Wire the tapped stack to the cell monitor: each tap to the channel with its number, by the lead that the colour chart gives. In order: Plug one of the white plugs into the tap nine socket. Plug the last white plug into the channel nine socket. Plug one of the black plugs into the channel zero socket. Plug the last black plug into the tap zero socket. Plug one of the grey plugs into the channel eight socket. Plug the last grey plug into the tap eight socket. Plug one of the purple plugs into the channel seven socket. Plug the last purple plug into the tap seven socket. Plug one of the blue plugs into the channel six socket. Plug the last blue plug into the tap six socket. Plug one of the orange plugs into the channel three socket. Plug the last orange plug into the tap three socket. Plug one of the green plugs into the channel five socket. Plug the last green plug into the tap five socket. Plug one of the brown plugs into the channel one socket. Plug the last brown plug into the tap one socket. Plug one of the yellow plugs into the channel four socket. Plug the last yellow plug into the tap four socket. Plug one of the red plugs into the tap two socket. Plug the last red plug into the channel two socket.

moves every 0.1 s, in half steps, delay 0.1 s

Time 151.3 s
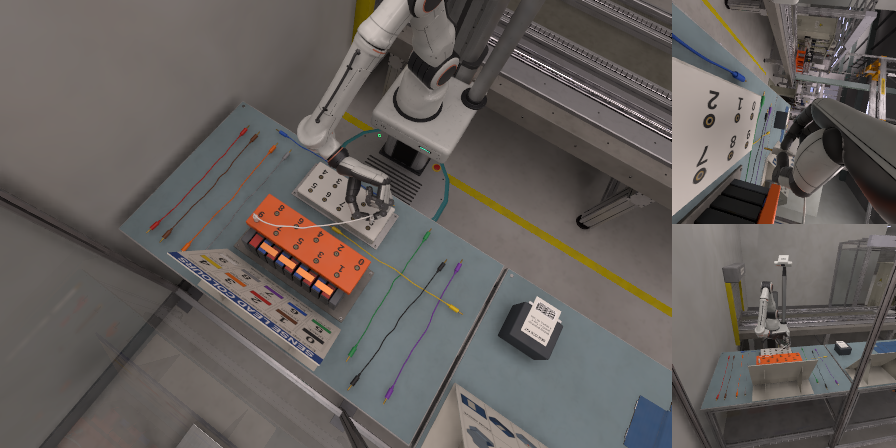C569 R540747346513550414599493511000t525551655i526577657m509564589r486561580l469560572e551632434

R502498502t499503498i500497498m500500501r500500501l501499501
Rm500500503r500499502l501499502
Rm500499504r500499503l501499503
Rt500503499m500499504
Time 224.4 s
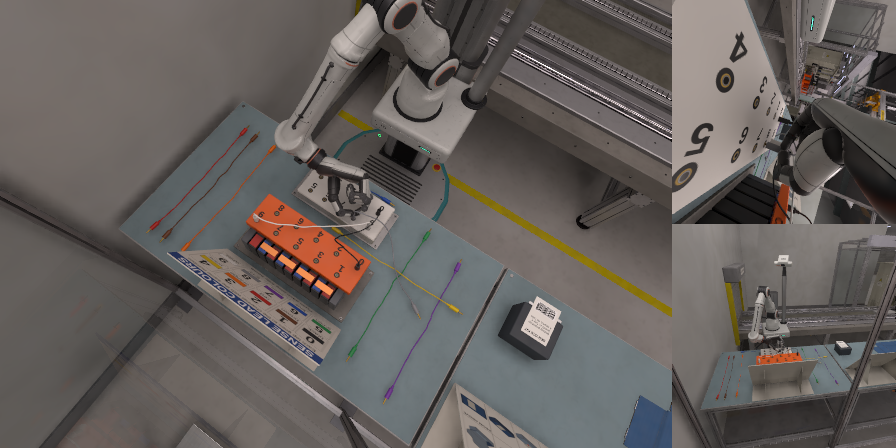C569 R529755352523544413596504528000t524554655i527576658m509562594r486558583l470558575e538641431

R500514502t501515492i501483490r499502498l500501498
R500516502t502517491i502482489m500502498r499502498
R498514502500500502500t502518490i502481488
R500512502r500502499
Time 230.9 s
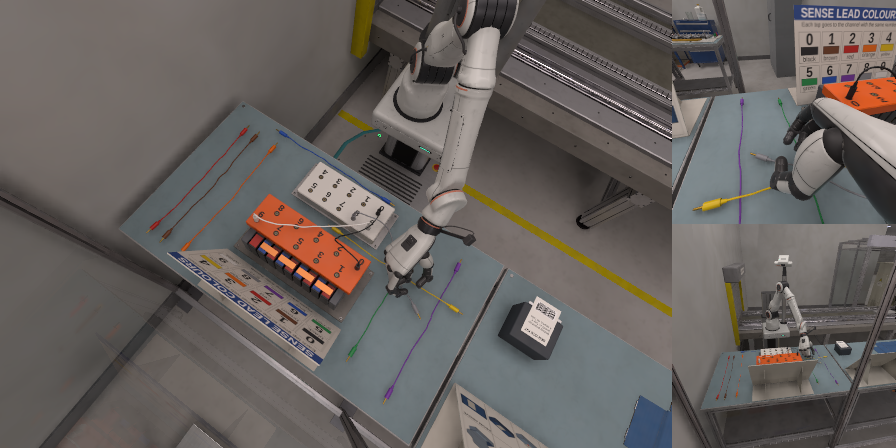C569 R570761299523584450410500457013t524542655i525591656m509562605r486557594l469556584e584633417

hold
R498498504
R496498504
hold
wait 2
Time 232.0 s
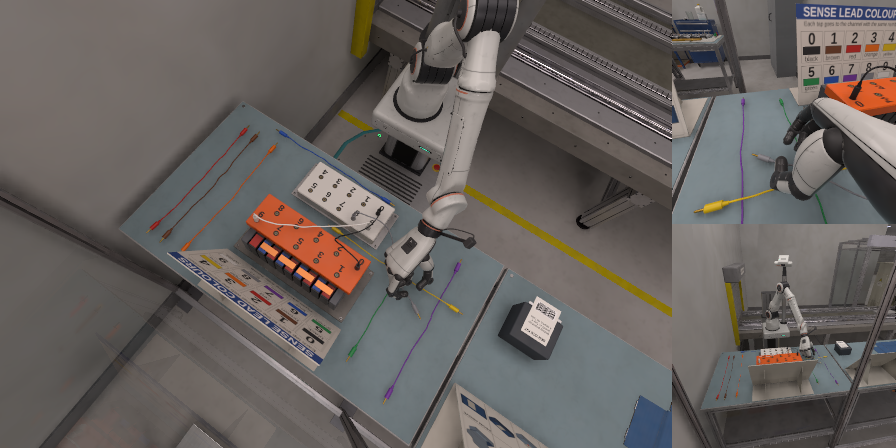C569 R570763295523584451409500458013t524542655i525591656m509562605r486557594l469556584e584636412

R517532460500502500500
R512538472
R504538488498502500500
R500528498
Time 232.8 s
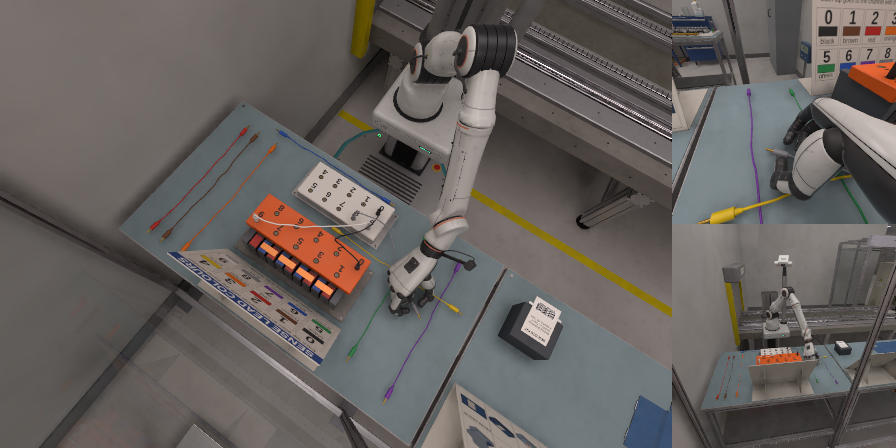C569 R573776287523584450409500459013t524542655i525591656m509562605r486557594l469556584e586644401

hold
Rt500502500i500497500
Rt500504500i500495500
hold
Rt500504500i501495500
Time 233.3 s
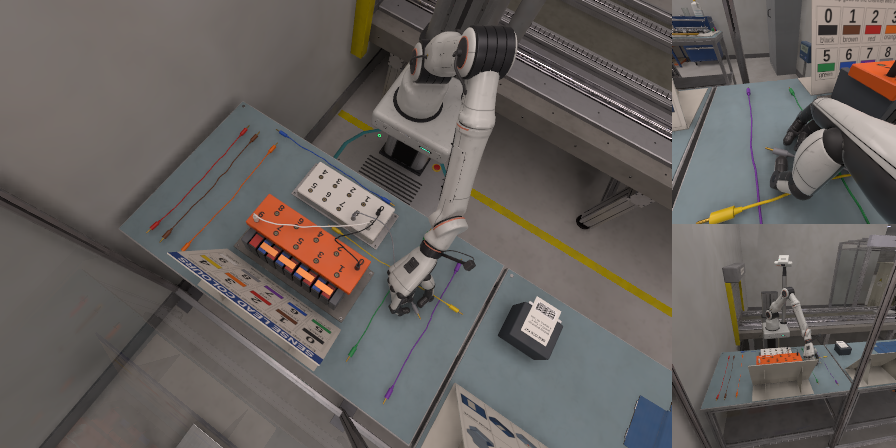C569 R574776287523584450409500459010t525544655i525589656m509562605r486557594l469556584e586644401

Ri501495500
Rt499503500i500495500
Rt499503500i500495500
Rt499504500i500495500
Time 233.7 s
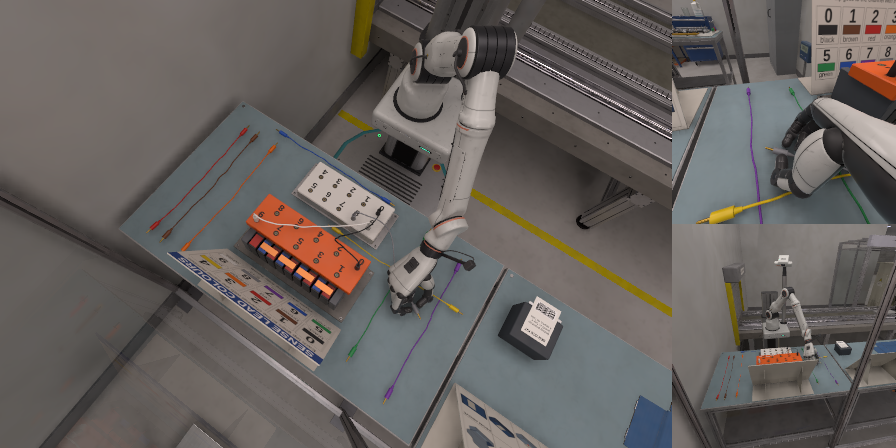C569 R574776287523584450409500459004t525547655i526583657m509562605r486557594l469556585e586644401

Ri501495500
Rt500504500i501495500
Rt499501499i500499499
Rt500504498i501496498m500500499r500500499l501500499
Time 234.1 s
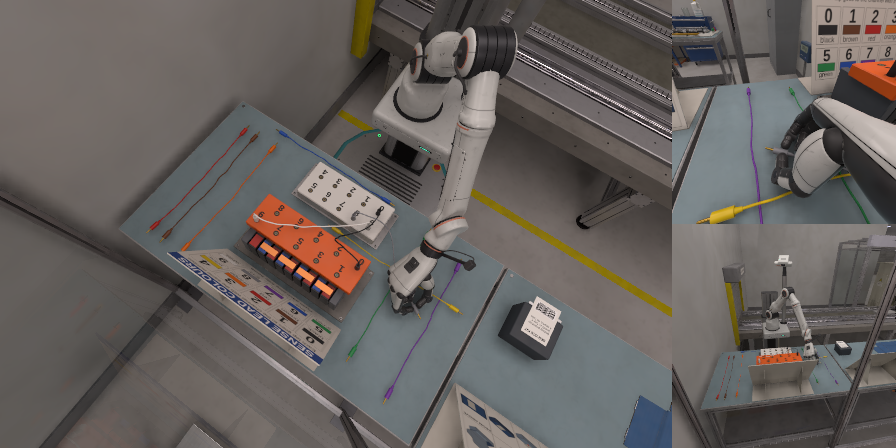C569 R574776287523584450409500459000t525549655i526579657m509562605r486557594l469556585e586644401

Rt500506497i501494497m500500495r500500496l501500496
Rt500507498i501493497
Rt500507498m500500495r500500496l501501496
R500492502m500500496r500500496l501501496
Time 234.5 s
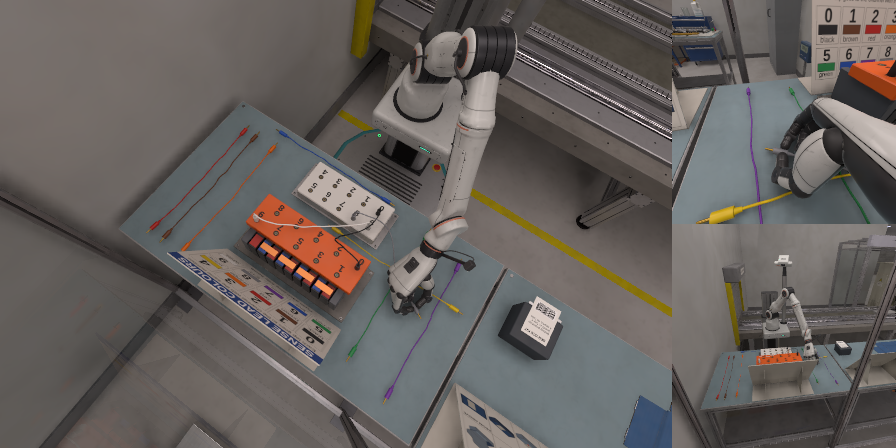C569 R574776287523584450409500459000t525550654i527577657m509562601r486557590l470556581e586644401

R500486504m500500496r500501496
R500476508t501505498i501495498m500500496r500501496l500501497
R500468514500500502500t500503498i500497498m500500496r500501496l500501497
R498452526504498506500t500503499m500501497
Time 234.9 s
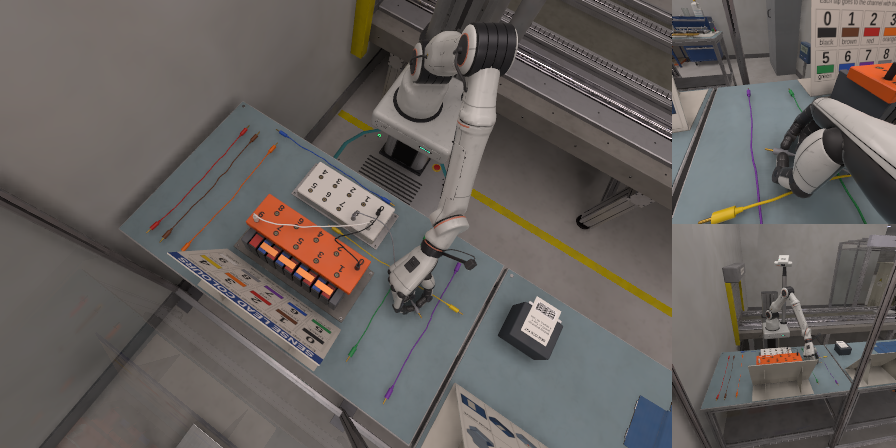C569 R574774288522584450409500459000t525550655i526577657m509562596r486557585l470557577e586642403

R491438540506494508500r499502499l500500499
R481430552508492512500
R469428560512490518500t501505498i501496498r499502499
R461432561516486522500m500501499r500501498l500501499
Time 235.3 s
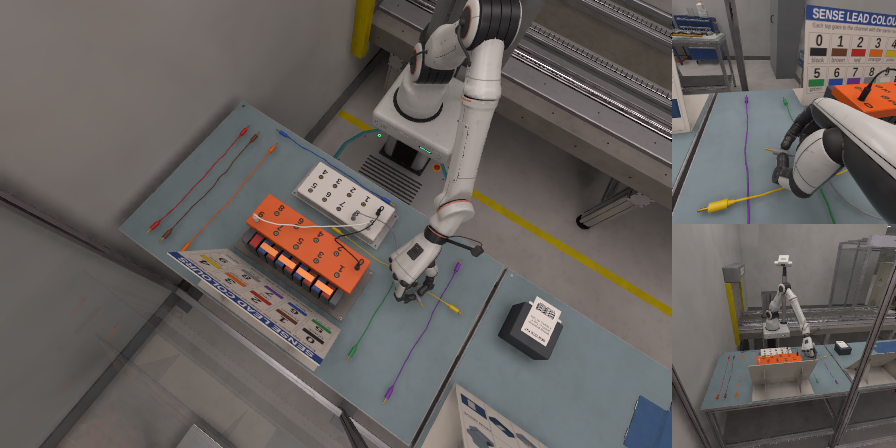C569 R572762296519587454410496456000t524550655i526577657m509563593r486559583l469558575e586634415

R455438561518486522500t501506497i501495497m500501498r500501497l500501498
R449442559518486524500m500501497
R447446557518484526500t501507497i501494497r500501498
R439446559520484528500
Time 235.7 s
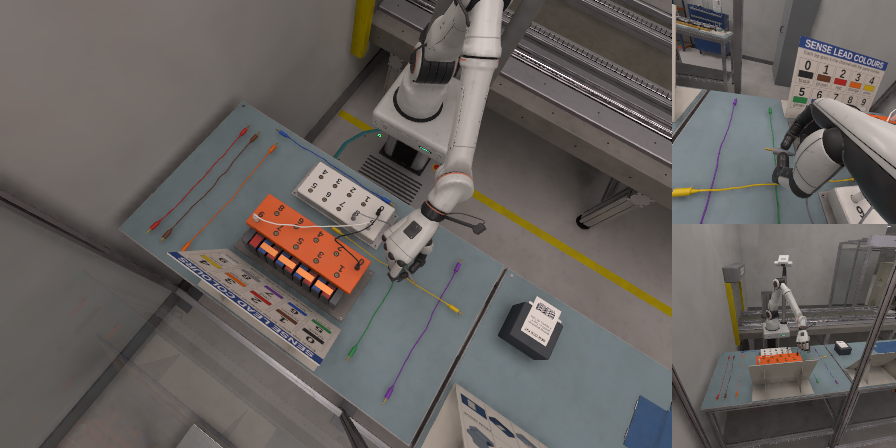C569 R561747311506594467418486445000t524550654i526577656m509564590r486560580l469559573e584626435

R433446559522484530500m500500499l500501499
R427448559524482532500
R419446561526480536500
R409448563527478538500
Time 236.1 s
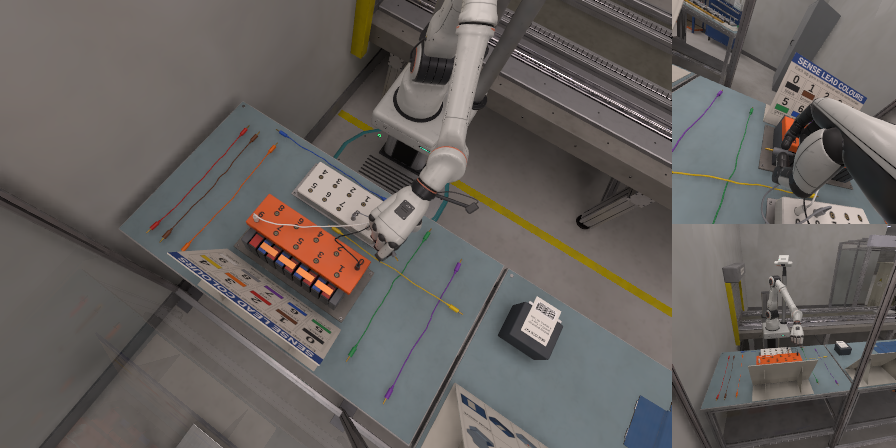C569 R548737322490597479428478434000t524550654i526577656m509564589r486561580l468560572e583623446

R403450563529478540500
R399456561529478542500
R397460557529476542500
R393466551529476542500
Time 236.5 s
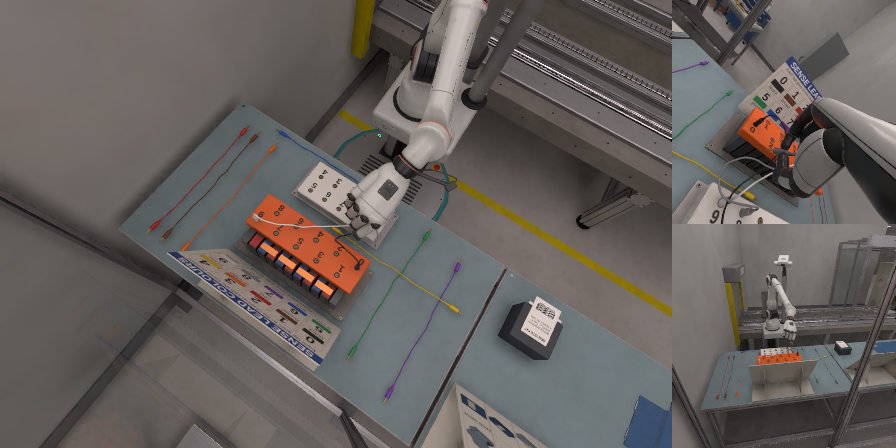C569 R523726338460592497451476417000t524550654i526577656m509564589r486561580l468560572e584622458

R391470547527476544500
R395478541525478542500
R400486535525480538500
R408494525524482534500
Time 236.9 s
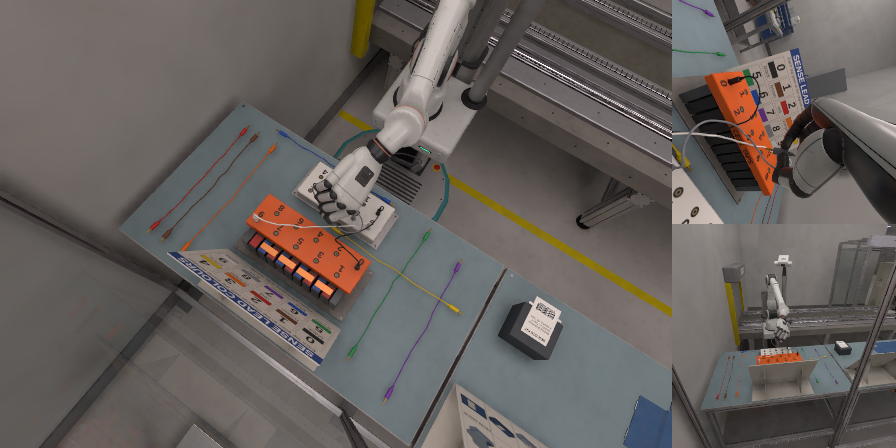C569 R502720347437577505471482406000t524550654i526577656m509564589r486561580l468560572e585622460

R418502515518482530500
R426508507516484526500
R430516501514488524500
R440526489510490520500
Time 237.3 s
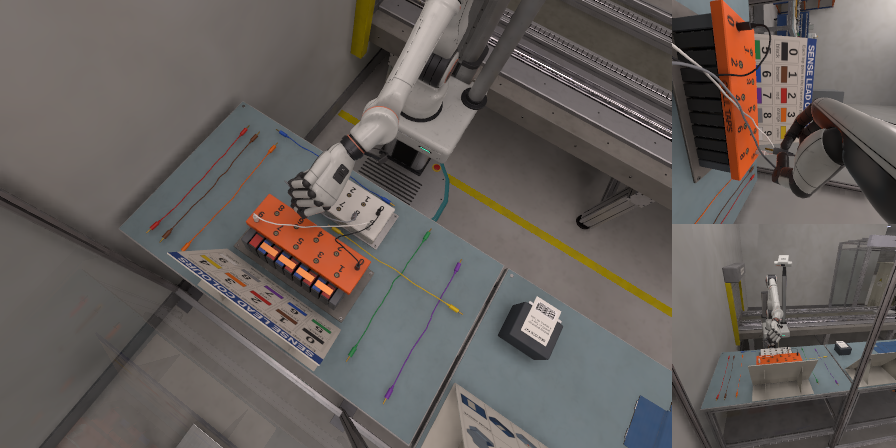C569 R482719351421560506486493401000t524550654i526577656m509564589r486561580l468560572e581622454

R452534483508492514500
R472532486504494508500
R488524490
R498512494498498502500
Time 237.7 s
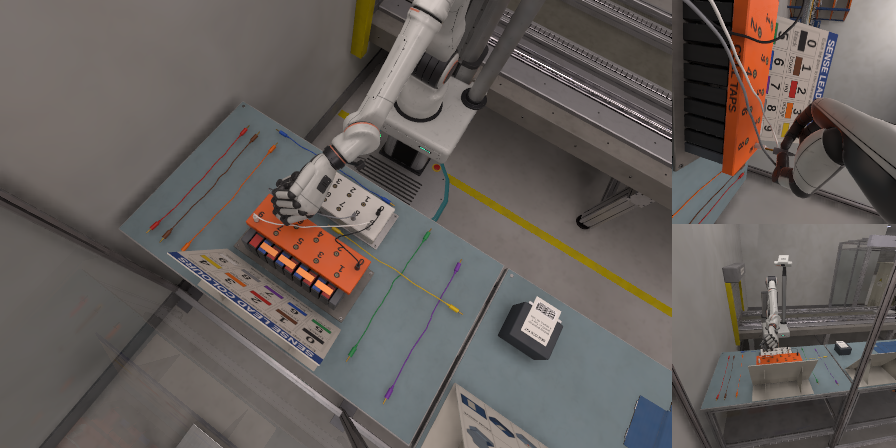C569 R471725349414551506492499400000t524550654i526577656m509564589r486561580l468560572e574624445

Rt501505498i501496498
R502500500t500503499i500497499m500499502r500500501l501499501
Rm500499503r500499503l501498503
Rm500499504
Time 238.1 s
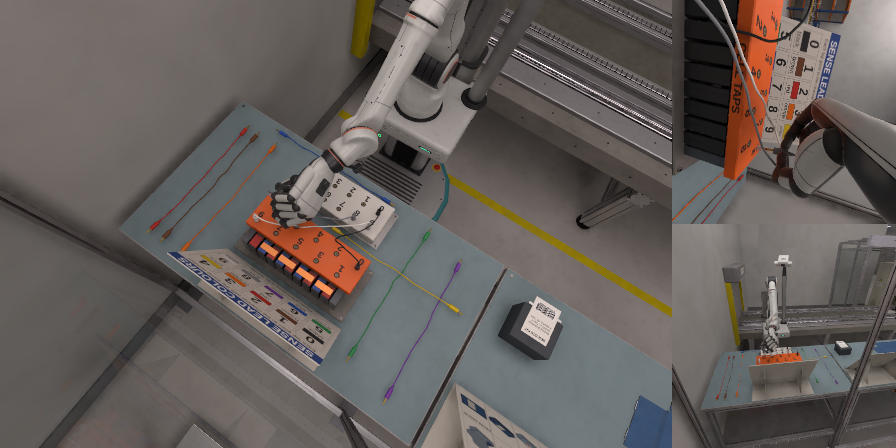C569 R470726348414550505493498400000t524550655i526578657m509564589r486561580l469560572e573625443

Rm500500503r500499503l501499503
Rt501505498i501495498m500500503
R500502504t501507497i502493496m500500501
R498506504496500500500t501509496i502491495m500500498r499501498l500501498
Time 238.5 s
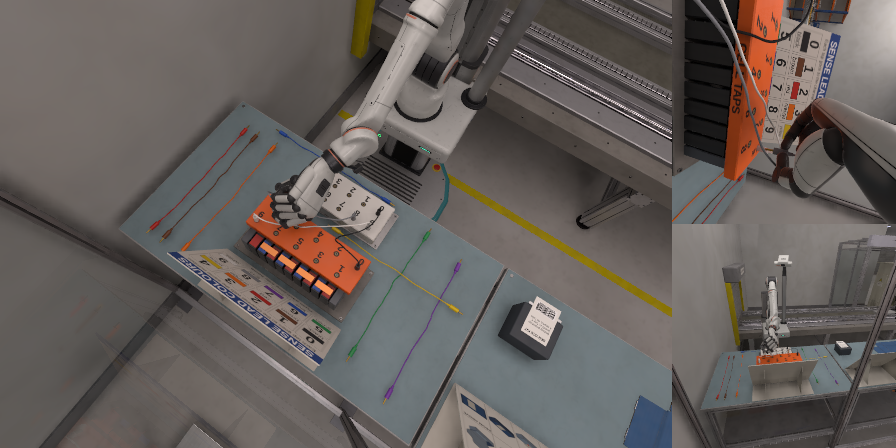C569 R471727348414550505493498400000t524550655i526578657m509563594r486559584l469558576e573625443

R498516504492500498500m500501497r499501497
R498522504492500498500m500501497r500501497l500501497
R498526504492500498500m500501498r500501497
R498524504t501510496i501491496m500500498
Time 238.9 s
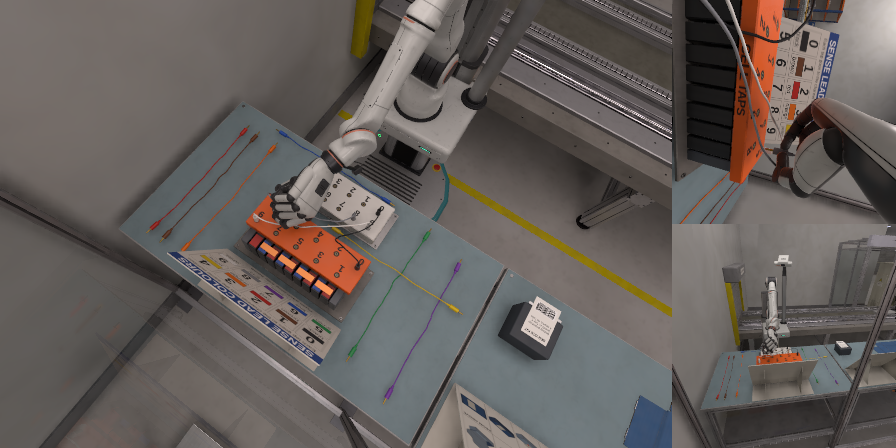C569 R470730348414552502493493400000t524550655i527577657m509564591r486560581l469559573e570625441

R500518504498500500500t501509496i501492496
R500512502
R500510502
R500510502
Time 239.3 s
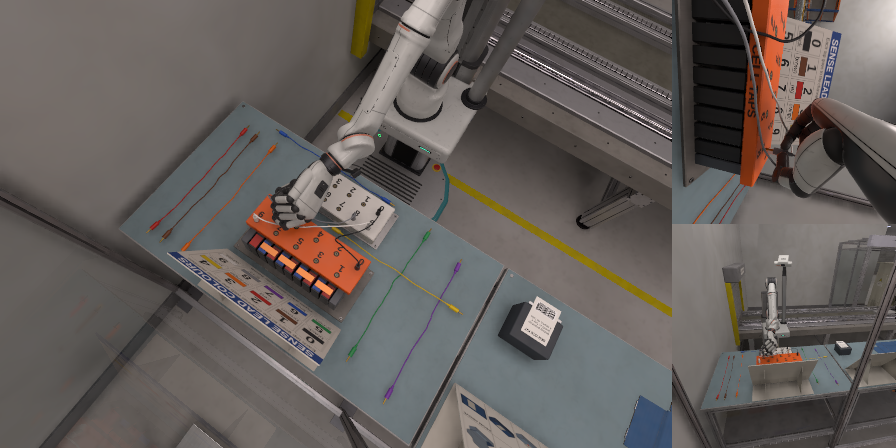C569 R470734349415552502493491401000t524551655i526577657m509564589r486561580l469559573e569626439

R502508502
R502508502
hold
Rt502510496i502491495
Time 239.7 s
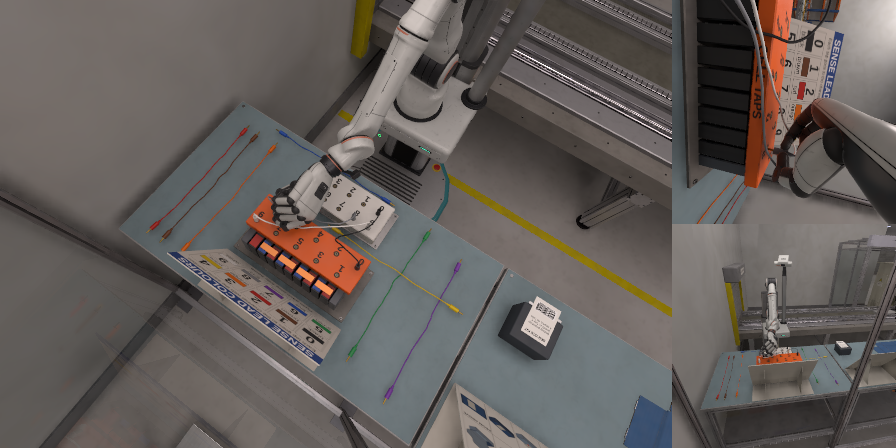C569 R470736349414552501493491401000t524551655i526577657m509564589r486561580l469559573e568626438

R500502502t502512495i502489494
Rt502514494i503487493
Rt502516492i503485491
R500508502t503518491i503483490
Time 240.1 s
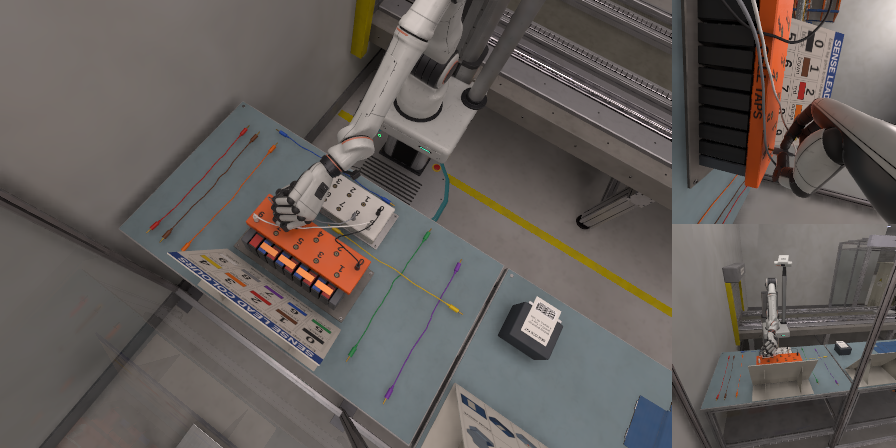C569 R470736348414552501493491401000t524551655i528577657m509564589r486561580l469559573e568627438

R502514504t503519490i502482489
R502518504
R502518504t503519491
R502520504
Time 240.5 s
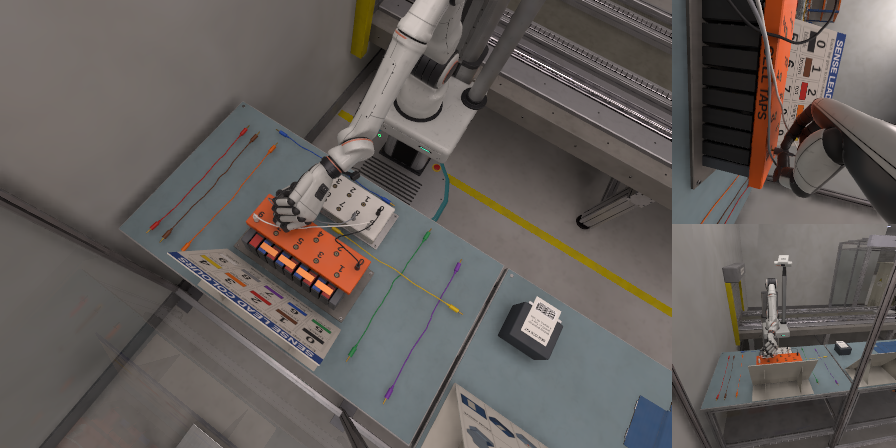C569 R470738349414551501493491401000t523551655i526577657m509564589r486561580l469559573e567627436

R500524504
R500526504
R500528504
R500522504
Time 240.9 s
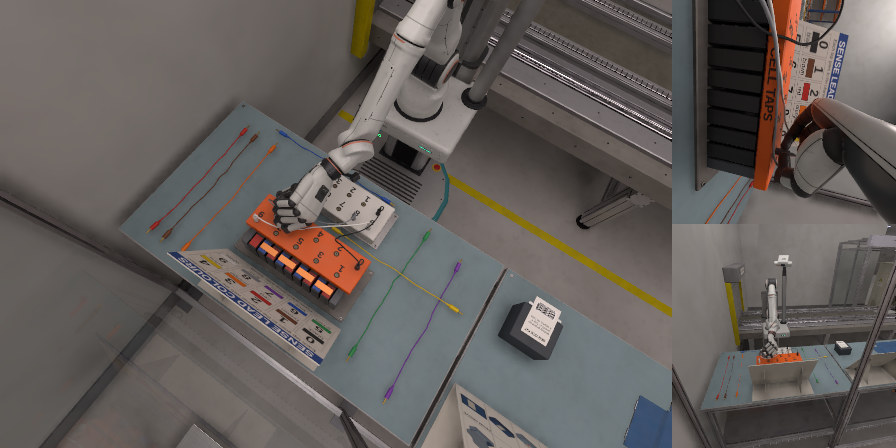C569 R470740349414551501493491401000t522551654i526577657m509564589r486561580l469559573e566628435

hold
hold
R500508504t505516493i503484491m500500501r500500501
R500500504t505506496i501496495m500497505r500499502l501498503
R500500504t503494501i499509498m499498512r500497509l501499506
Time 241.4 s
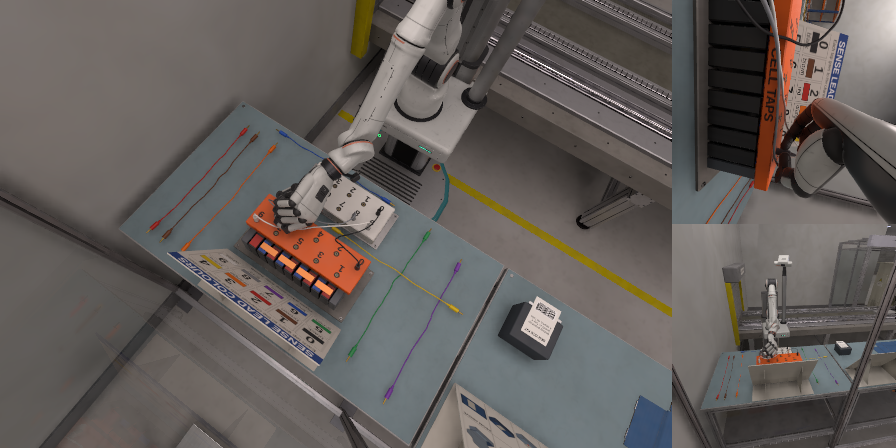C569 R470740349414551501493491401000t521552654i528577658m509564589r486561580l469559573e566628435

Rt502490502i496513499m499501511r500498507l501498507
Rt501489503i497513501m500500509
Rt501493500i497509501m500500505r500500503
R502498502m500500503r500500503l500500502
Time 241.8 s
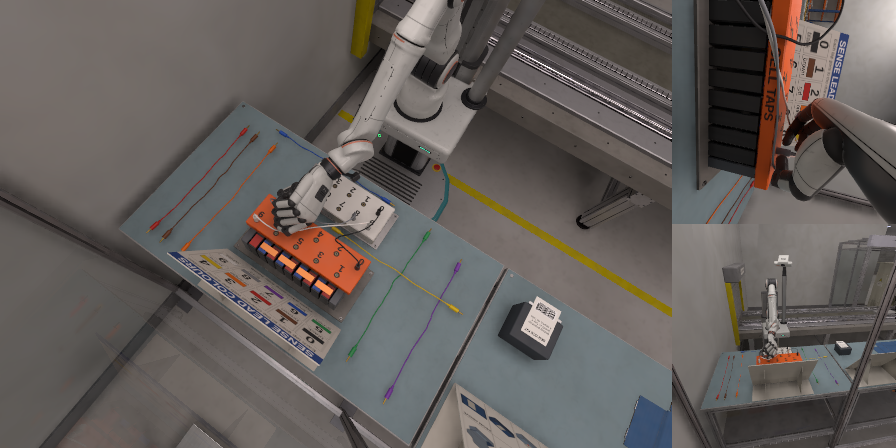C569 R470740349415552501493491401011t524544656i526590656m509562602r486558588l469556580e566628435

Rr500500503l500500502
Rm500500501r500500503l500500502
Ri499499500r500500503l501500502
Rt500501500r500499502l501500502
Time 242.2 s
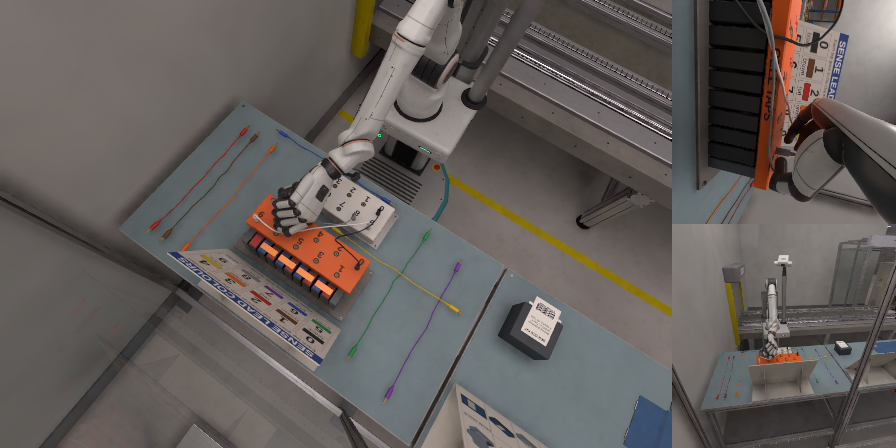C569 R471740349415552501493491401016t525540655i524594657m509562605r486558591l469556582e566627435

Ri500498500l501499502
Rt500501500
Rt500501500i500498500
Ri499498500
Rt499501500
R502500500i499498499
hold
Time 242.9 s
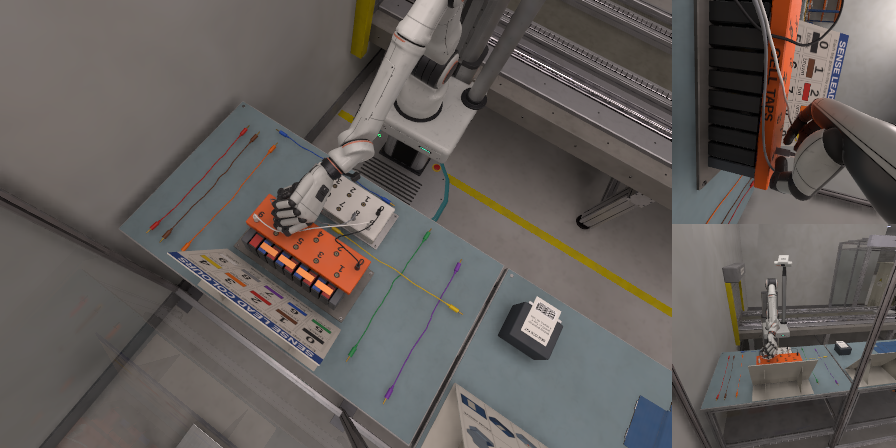C569 R471740349415552502493491401013t524542655i524591657m509562605r486557594l470555585e566627435

hold
hold
R506494502498500500500
R516490504498498500500i499499500
R526486504494496498500
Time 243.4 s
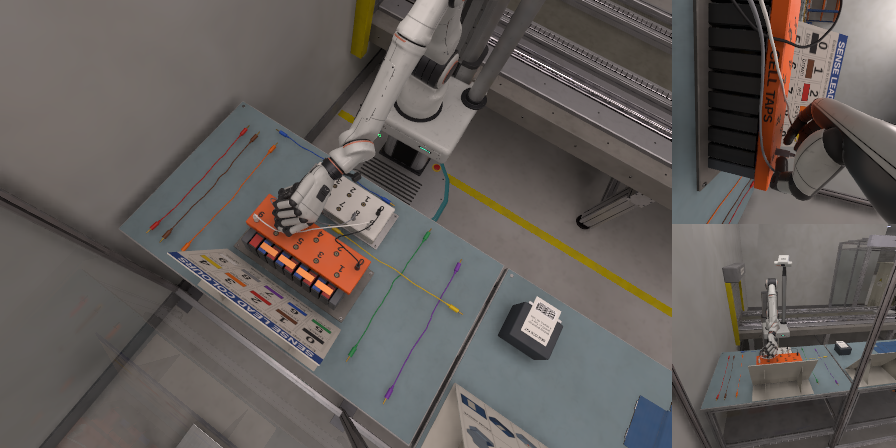C569 R472740349415552501493491401012t524542655i525591656m509562605r486557594l470555585e567627436

R532480502490494496500
R542474501482494486500i499500500
R550472499476494474500i500501500
R550474499476494468500
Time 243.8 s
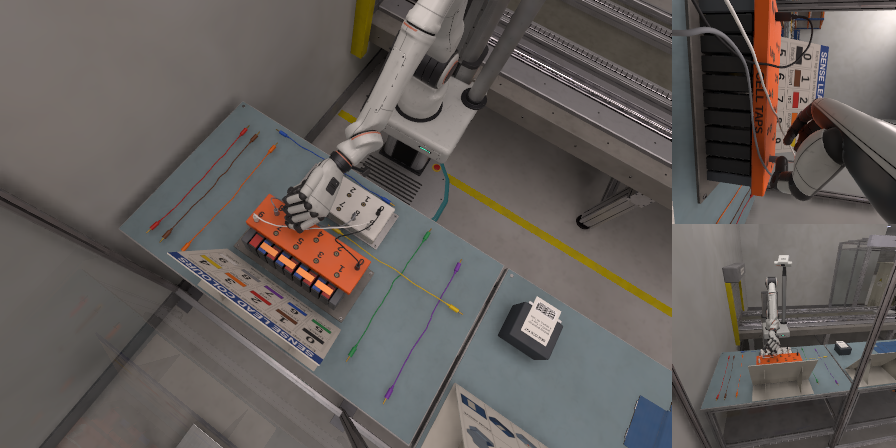C569 R482735348420560490496479402012t524543655i524591657m509562605r486557594l470555585e573624444

R546480497478492468500
R544486495484488472500i500499500
R542488493490486476500
R542492493494482482500
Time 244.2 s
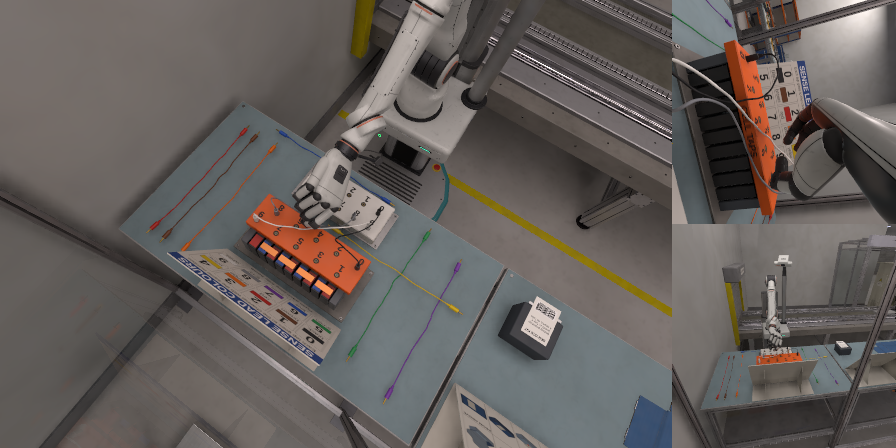C569 R492732345435572476499467405013t524543655i525591657m509562606r486557594l470555585e578623452

R544496491496478488500
R544498491496472492500
R546498491492466494500
R552500489488458488500
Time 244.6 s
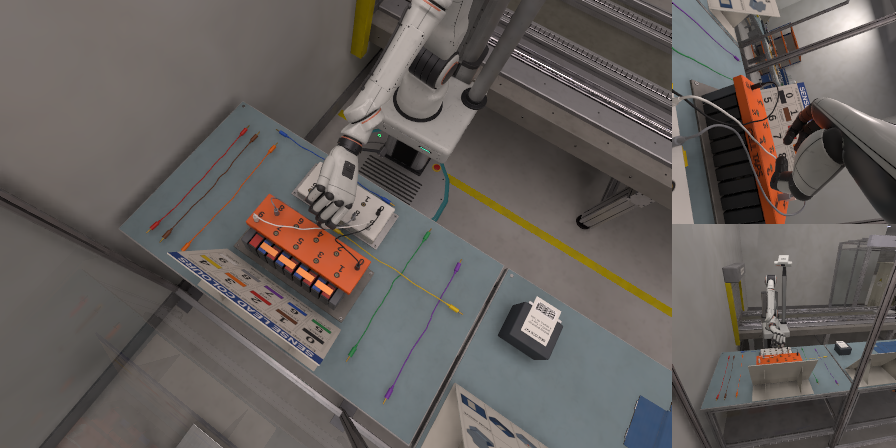C569 R501732343444574464513465407013t524543655i525591657m509562606r486557594l470555585e579623453

R560504487484456482500
R564506485482462470500
R568506481485468458500
R570506477491474450500
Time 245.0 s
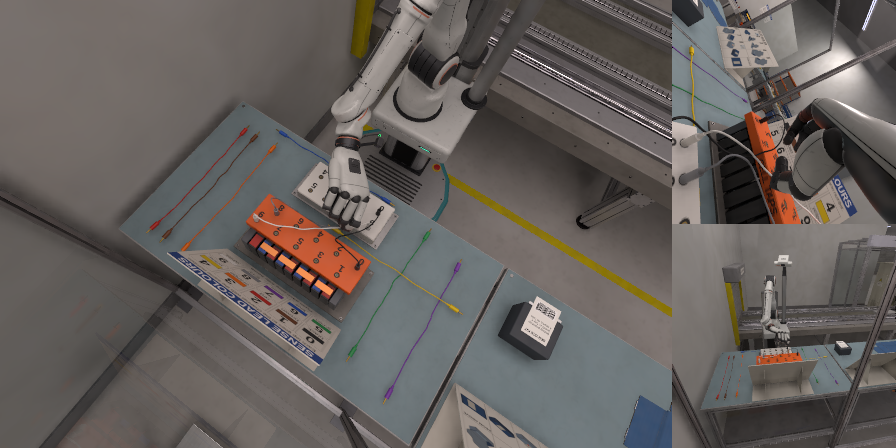C569 R516732338469575442531451419012t524543655i525591657m509562606r486557594l470555585e575623450

R574510473497478448500
R576510469503476448500
R576510469509472452500
R578512467515468456500
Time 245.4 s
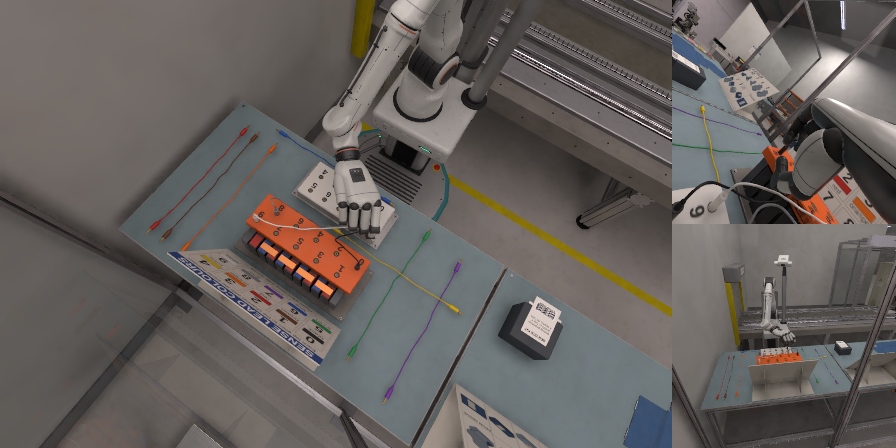C569 R534735332509579440525440424012t524543655i525591657m509562606r486557594l470555585e566626443

R578514465521464462500
R578514463524462468500
R580514463526460474500
R580516463528458482500
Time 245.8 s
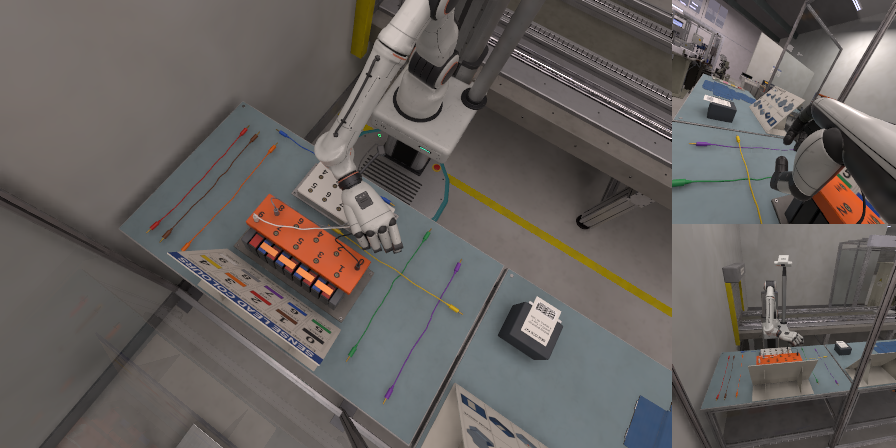C569 R553738325543581460530446422012t524543655i525591657m509562606r486557594l470555585e559631431

R583518461530456488500
R585520459530456494500
R589522459530456502500
R593524459530458508500
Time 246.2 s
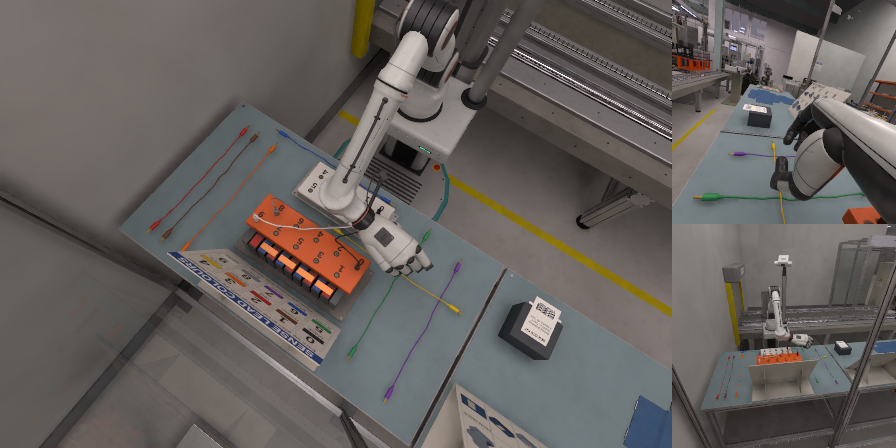C569 R572743318556583497553461424013t524543655i525591657m509562606r486557594l470555585e556640414

R597526461530460514500
R599534461528464520500
R598542463526468522500t501500500
R582550475520476518500
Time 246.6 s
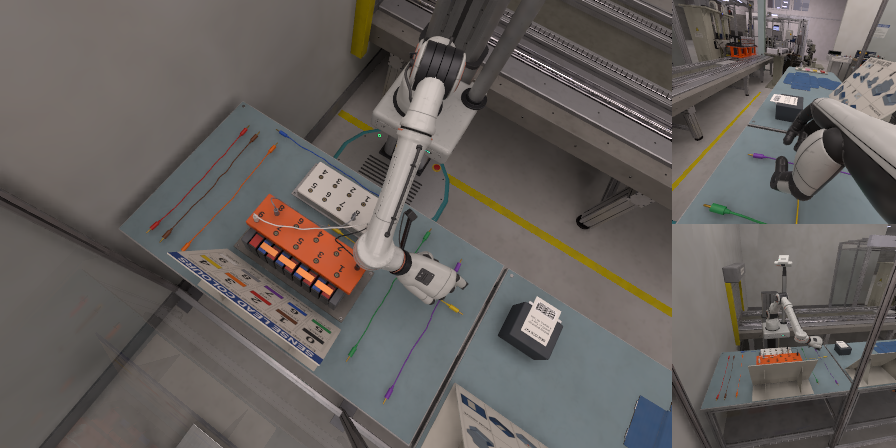C569 R594751310539585536579490440013t524542655i525591657m509562606r486557594l470555585e566656392

R560550487516484514500
R534540496508492508500
R512526502502498502500
R502512504500500498500
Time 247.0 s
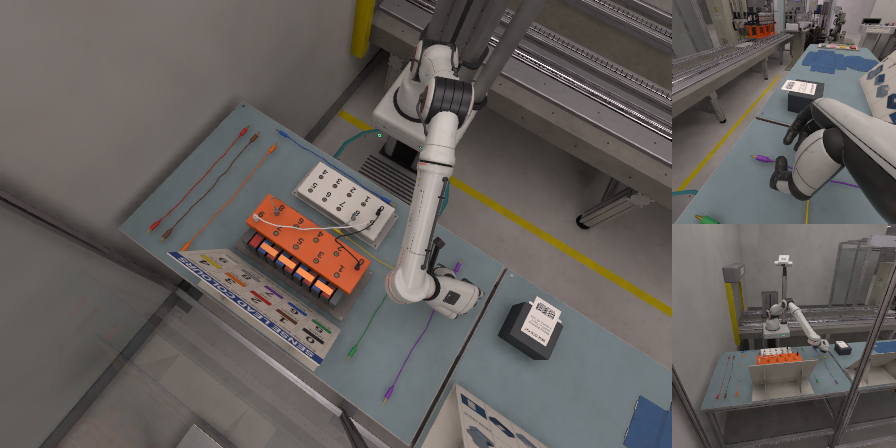C569 R603760309529584546584501446013t525542655i525591657m509562606r486557594l470555585e571664385

hold
hold
hold
hold
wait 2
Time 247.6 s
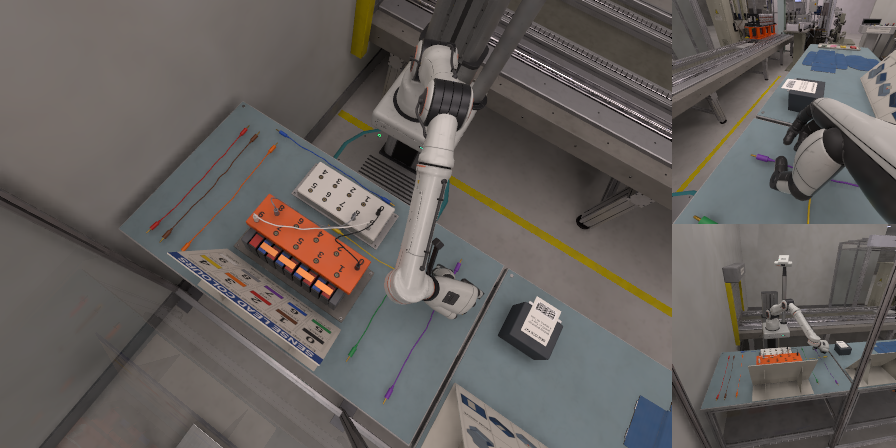C569 R603761309530583546584500446013t525542655i525591657m509562606r486557594l470555585e570665385

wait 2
R502500508
R506504514
R516510524
R524518532500498500500
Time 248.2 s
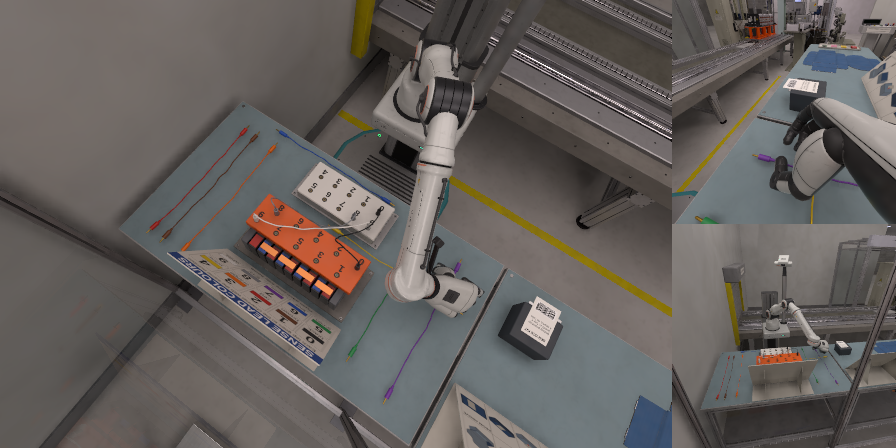C569 R604762310530583546584500446013t525542655i525591657m509562606r486557594l470555585e571664385

R525528538500496500500
R524536536500496500500
R518540526
R508538514500498500500
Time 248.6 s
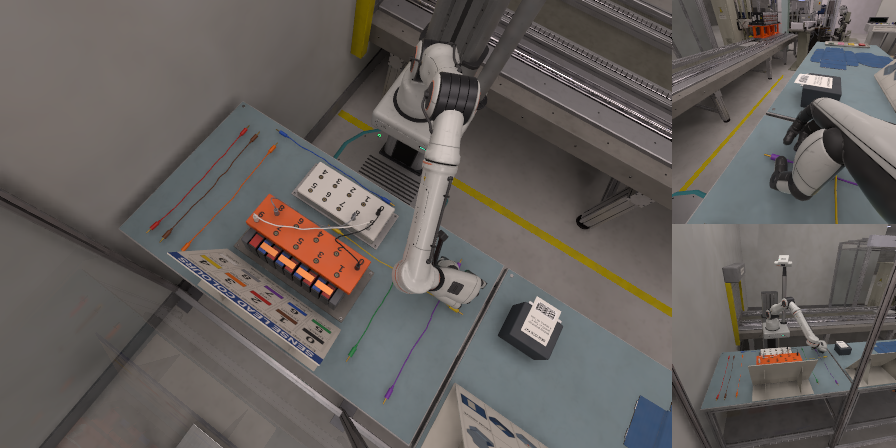C569 R609769317529583547586500448013t525542655i525591657m509562606r486557594l470555585e573662386

R502530506
R500520504
R500512504
R498508502
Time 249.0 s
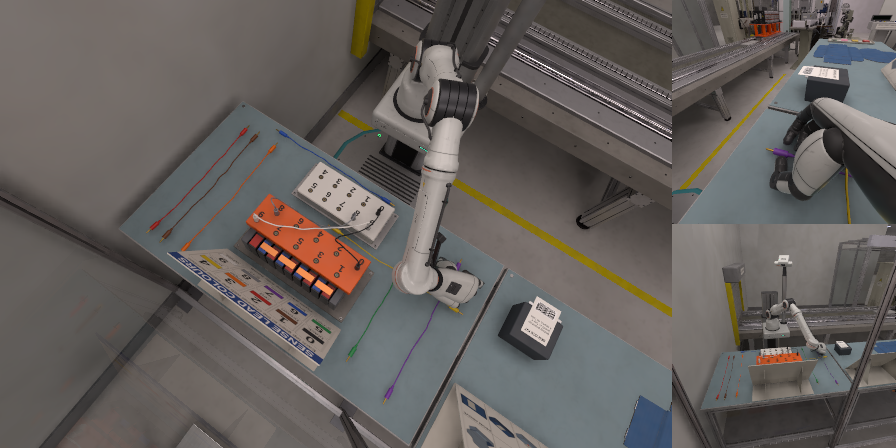C569 R610776318528583548586500449013t525542655i525591657m509562606r486557594l470555585e573665384

hold
hold
Rt500503500i500497500
Rt499505500i500495500
hold
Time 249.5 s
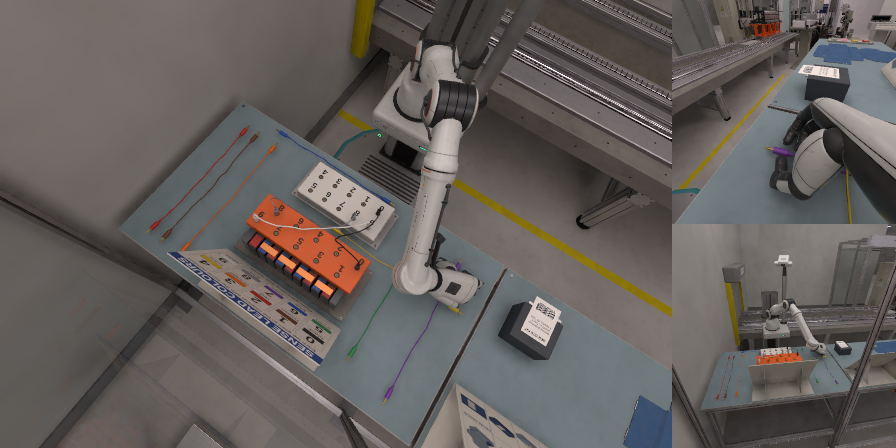C569 R610776318528583547586500449011t525544655i525589656m509562606r486557594l470555585e573665384

Rt499503500i500495500
Ri501495500
Rt500503500i501495500
Rt499503500i500495500
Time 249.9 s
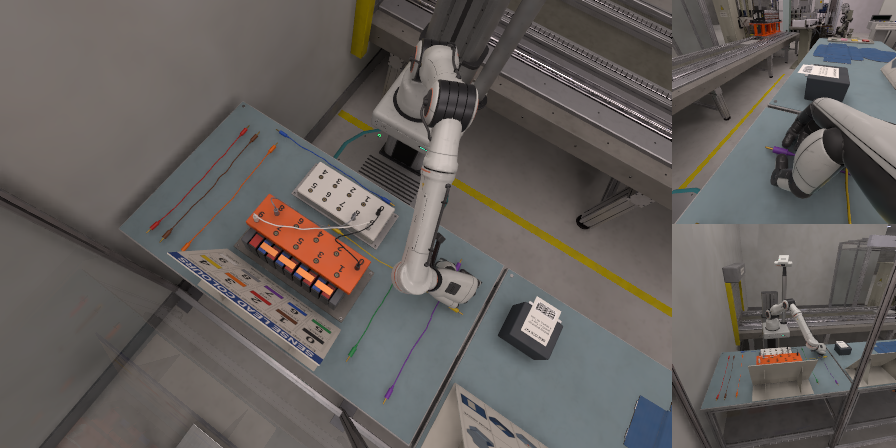C569 R610776318528583547586500449004t525547655i526583657m509562605r486557594l470555585e573665384

Rt499504500i500495500
Rt499504500i500495500
Rt499505500i501495500
Rt499501499i500498499
